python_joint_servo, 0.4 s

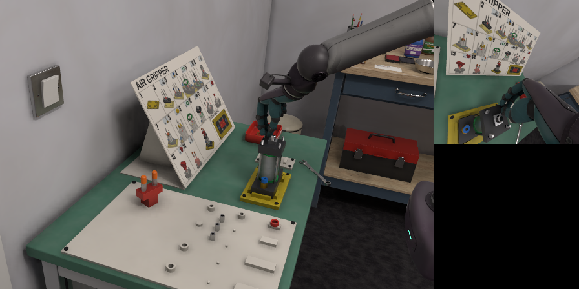R joints 14 10 16 112 -45 40 74, 511 -60 149, 0 1 -100, 74 -67 -1, 0, tips 13 40 125, 24 54 125, 6 56 125, -10 42 56, -22 42 51. Torso joints 633. Base. Camera 344 881 588, 27 -85 -46, -94 -33 6
arm.servo_j([0.253, 0.171, 0.287, 1.948, -0.788, 0.689, 1.294])
arm.gripper.move(0.000)
arm.move_thumb(0.013, 0.040, 0.125)
arm.move_index(0.024, 0.054, 0.125)
arm.move_middle(0.006, 0.056, 0.125)
arm.move_ring(-0.010, 0.042, 0.056)
arm.move_little(-0.022, 0.042, 0.051)
torso.move(0.633)
base.move(0.000, 0.000, 0.000)

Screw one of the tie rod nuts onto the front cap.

arm.servo_j([0.056, 0.377, 0.215, 1.680, -0.749, 1.285, 1.981])
arm.move_thumb(0.017, 0.052, 0.120)
arm.move_index(0.023, 0.049, 0.124)
arm.move_middle(0.006, 0.049, 0.122)
